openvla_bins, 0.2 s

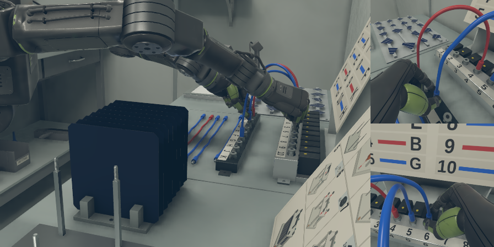R 280 -15 1044, 29 60 75, 92 3 -38, 0, tips 17 37 124, 17 57 125, 7 45 63, -11 43 56, -22 42 51. L 177 -31 1166, 50 87 -2, -53 29 -80, 0, tips 16 -36 124, 16 -57 126, 7 -45 62, -10 -43 56, -22 -42 51. Base. Camera 391, 2 -95 -31

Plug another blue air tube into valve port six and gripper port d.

128 128 128 128 128 128 0 128 128 128 128 128 128 128 128 128 128 128 128 128 128 128 128 128 128 128 128 128 1 128 127 127 128 128 128 128 128 128 128 128 128 128 128 128 128 128 128
